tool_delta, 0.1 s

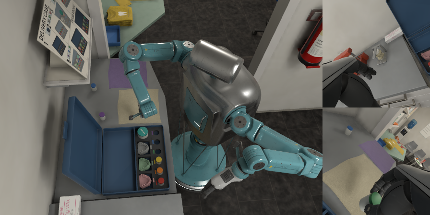R -51 1343 823, 0 100 0, -19 0 98, 22, tips 15 29 124, 22 66 124, 5 67 125. L 254 1115 355, 0 100 0, 88 0 48, 96, tips 15 12 123, 21 -106 124, 4 -106 125. Base. Camera 1454, 3 84 54, 100 -4 0

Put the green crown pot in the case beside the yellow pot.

R489462497501500486485t501515496i499492498m500493498 L500500501500500500500 B500500500
